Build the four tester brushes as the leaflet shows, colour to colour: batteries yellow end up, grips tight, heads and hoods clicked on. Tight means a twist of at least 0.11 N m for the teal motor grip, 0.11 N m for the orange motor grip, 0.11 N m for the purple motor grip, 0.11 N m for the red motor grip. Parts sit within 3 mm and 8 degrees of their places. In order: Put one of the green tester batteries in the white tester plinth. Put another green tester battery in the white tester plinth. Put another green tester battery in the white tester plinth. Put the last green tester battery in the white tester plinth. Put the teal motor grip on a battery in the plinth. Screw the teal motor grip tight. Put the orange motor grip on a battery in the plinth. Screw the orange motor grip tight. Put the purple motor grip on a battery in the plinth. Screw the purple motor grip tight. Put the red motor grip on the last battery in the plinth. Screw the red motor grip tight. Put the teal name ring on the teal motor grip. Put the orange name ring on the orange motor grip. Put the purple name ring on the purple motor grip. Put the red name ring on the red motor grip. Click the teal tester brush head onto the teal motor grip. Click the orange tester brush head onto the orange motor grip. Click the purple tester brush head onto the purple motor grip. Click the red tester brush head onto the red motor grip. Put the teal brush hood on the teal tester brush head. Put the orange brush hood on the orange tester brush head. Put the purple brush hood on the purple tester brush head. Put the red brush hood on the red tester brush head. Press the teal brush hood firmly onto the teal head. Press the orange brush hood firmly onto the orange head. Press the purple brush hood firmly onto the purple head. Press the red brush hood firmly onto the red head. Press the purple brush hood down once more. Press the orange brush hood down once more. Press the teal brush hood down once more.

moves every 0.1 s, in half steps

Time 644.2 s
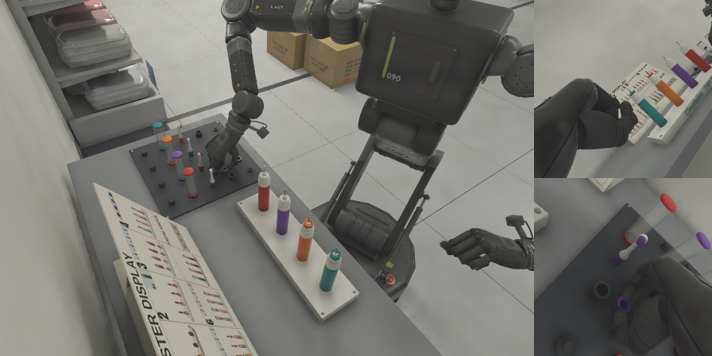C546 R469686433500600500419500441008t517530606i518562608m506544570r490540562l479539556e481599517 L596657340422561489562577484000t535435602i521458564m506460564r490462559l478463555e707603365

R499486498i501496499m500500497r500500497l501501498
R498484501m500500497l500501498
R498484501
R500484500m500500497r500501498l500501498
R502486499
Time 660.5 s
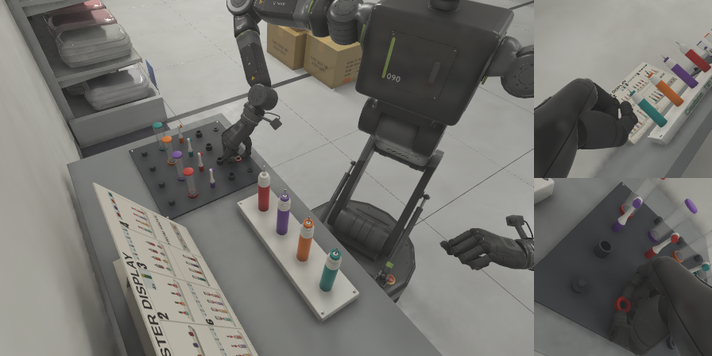C546 R478687447500600499415500447008t517529607i518561608m506543574r490540566l478539560e484595525 L596657341421561489562577484000t535435602i521458564m506460564r490462559l478463555e707603365

R500498500t501502498i501498498m500500497r500500497l501501498
R500494500
R499488498t500504499i500496499m500500497r500500497l501500497
R499486498m500500497r500500497l500500498
R499484498t500502499m500500497r500500497l500500498
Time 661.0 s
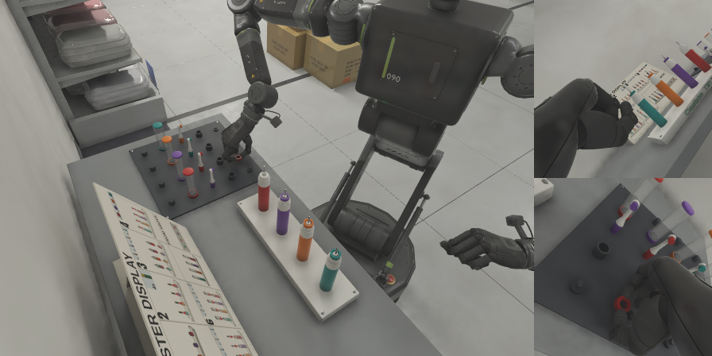C546 R478685447500600500415500447007t518531606i518562608m506543569r490540562l479540556e485595526 L596657341421561489562577484000t535435602i521458564m506460564r490462559l478463555e707603365

R499484498m500500497r500500497l500500498
R499484498
R499484498m500500497r500501498l500501498
R497486497
R499490498
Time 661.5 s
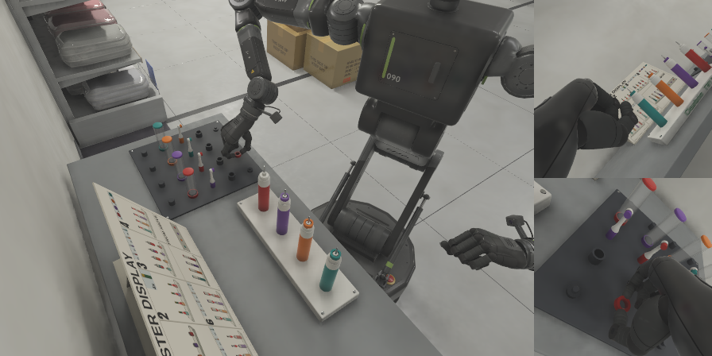C546 R478681447500600500415500447007t518531606i518562608m506543565r490541559l479541553e486593527 L596657341422561489562577484000t535435602i521458564m506460564r490462559l478463555e707603365

R499494498m500501499r499501499l500501499
hold
hold
hold
R500490500
R500478500
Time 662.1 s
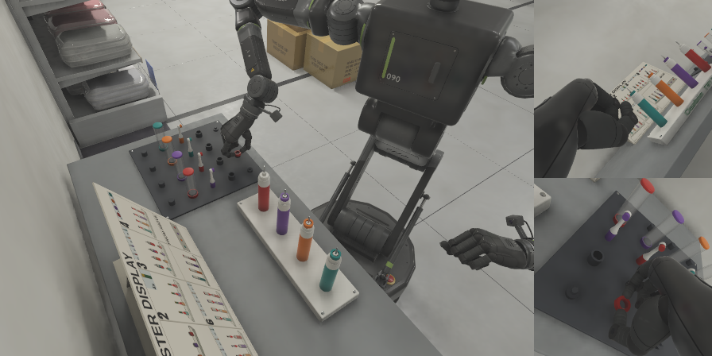C546 R478679447500600500416500446007t518531606i518562608m506544565r490542558l478542553e486593528 L596657340422561489562577484000t535435602i521458564m506460564r490462559l478463555e707603365

R499466498
R499456498
R499444498
R499436496
R498424488500498500500
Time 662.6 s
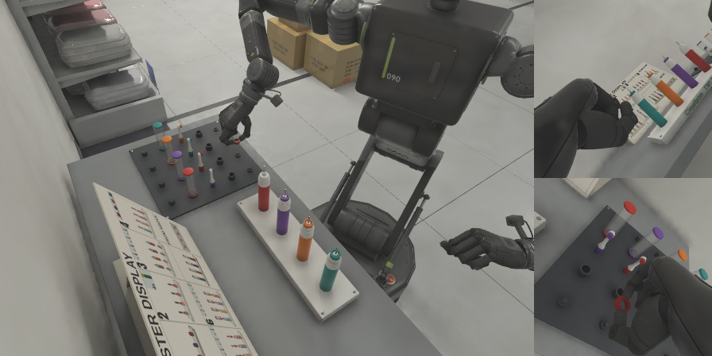C546 R478666446500600500416500446007t518531606i518562608m506544565r490542558l478542553e489589533 L596657341421561489562577484000t535435602i521458564m506460564r490462559l478463555e707603365

R501418476500496500500
R506416457500488500500
R511420437502478499500
R513426425502474499500
R513430417500474500500t499501499r500501499e459508438
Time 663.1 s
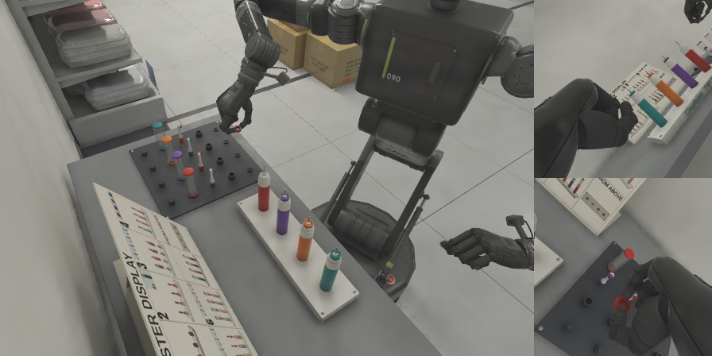C546 R480645432500600500425500434007t518531606i518562608m506544565r490542558l478542553e486590528 L596657341421561488562577484000t535435602i521458564m506460564r490462559l478463555e707603365

R515436413500474500500e459498428 Le500500500
R517440414500472500500
R521458424500468500500
R523476437502466499500
R527488444502464499500
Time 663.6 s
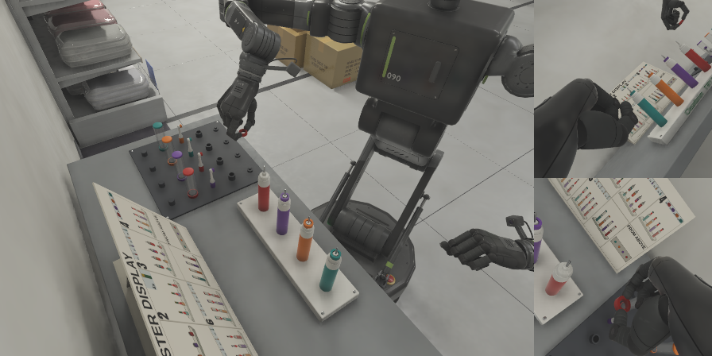C546 R486634412500600501446501416007t517531606i518562608m506544565r490542557l478542553e478589510 L596657340422561489562577484000t535435602i521458564m506460564r490462559l478463555e707603365

R531494446503464500500
R534496447503462500500
R534498447502464499500i501495498
R534500449502466499500
R532504453502470499500
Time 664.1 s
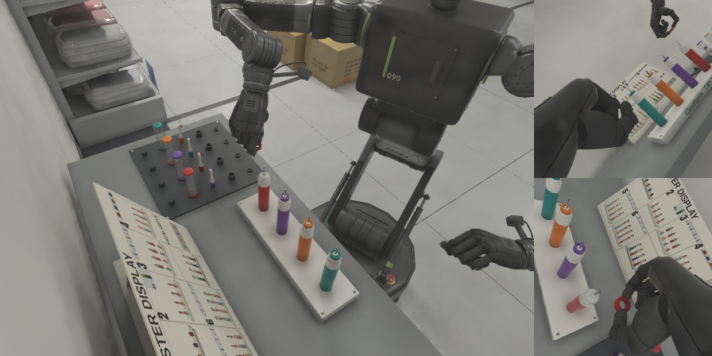C546 R495633398500600504476504403007t517531606i518561608m506544565r490542557l478542553e474590496 L596657340422561489562577484000t535435602i521458564m506460564r490462559l478463555e707603365

R527508463502474499500e494498458
R520514474500480500500
R511524486500488500500
R505534493
R502530499
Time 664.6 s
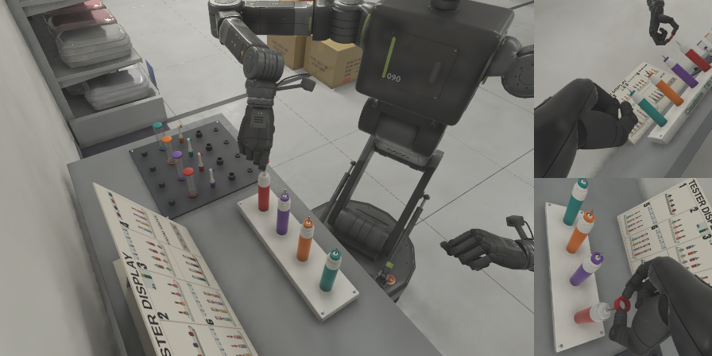C546 R499640393500600505489505401007t517531606i518561608m506544565r490542557l478542553e473591489 L596657340422561489562577484000t535435602i521458564m506460564r490462559l478463555e707603365

R500524500
hold
R500504503
hold
hold
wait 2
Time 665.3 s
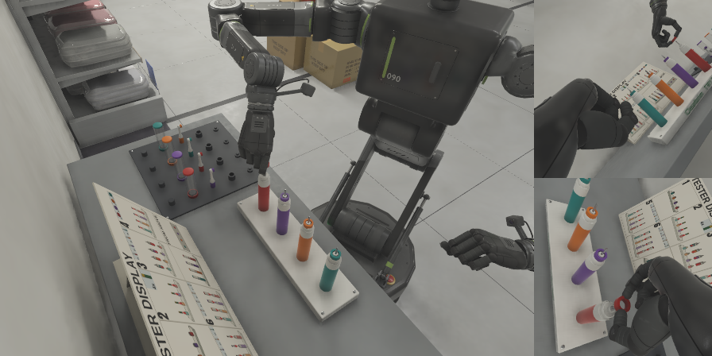C546 R499642393500600505488505401007t517531606i518561608m506544565r490542557l478542553e473592489 L596657340422561489562577484000t535435602i521458564m506460564r490462559l478463555e707603365

hold
hold
R498498501
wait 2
R498502501
R498506501
R498510501
R498510501
R500512503
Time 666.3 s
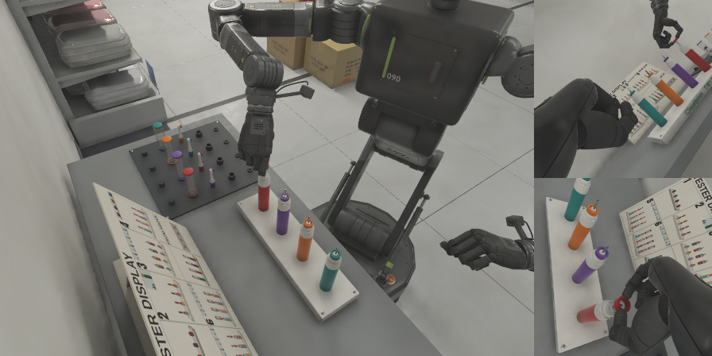C546 R499644393500600505489505401007t517531606i518561608m506544565r490542557l478542553e473593489 L596657340422561489562577484000t535435602i521458564m506460564r490462559l478463555e707603365

R501514502
R501512502
R500510500
R497508500
R499506498
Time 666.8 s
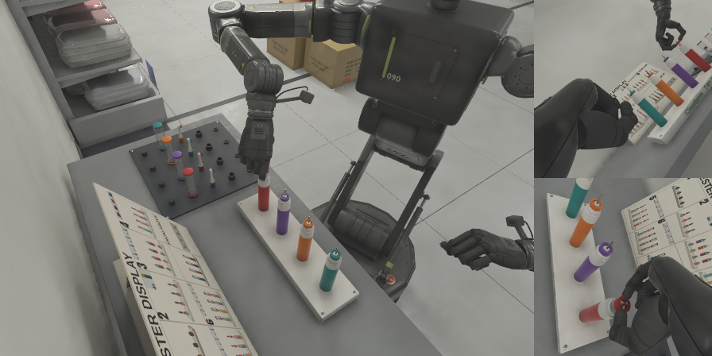C546 R499647393500600505488505401007t517531606i518561608m506544565r490542557l478542553e473594489 L596657340422561489562577484000t535435602i521458564m506460564r490462559l478463555e707603365

hold
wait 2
R498500501
R498504501
R498506501
R498506501
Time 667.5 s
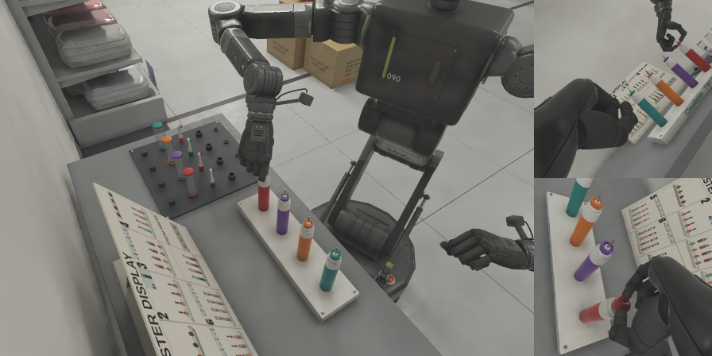C546 R499648393500600505488504401007t517531606i518561608m506544565r490542557l478542553e473595489 L596657340422561489562577484000t535435602i521458564m506460564r490462559l478463555e707603365

R500506500
R501506502
R500506500
R498504501
hold
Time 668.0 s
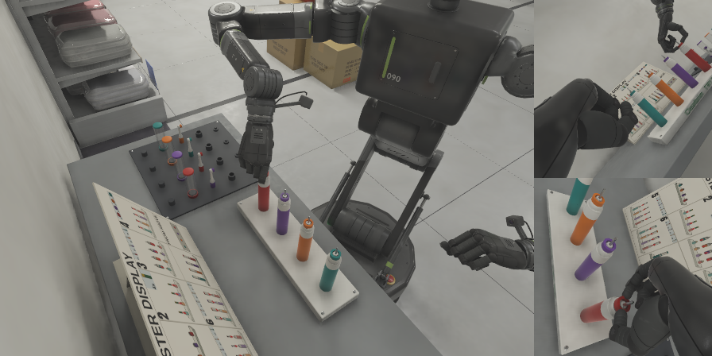C546 R499650393500600505488505401007t517531606i518561608m506544565r490542557l478542553e473596489 L596657340422561489562577484000t535435602i521458564m506460564r490462559l478463555e707603365

hold
hold
Rt500501500i501497499
Rt500501500i500499500
Rt500499500i500501500
Rt500498500i500502500
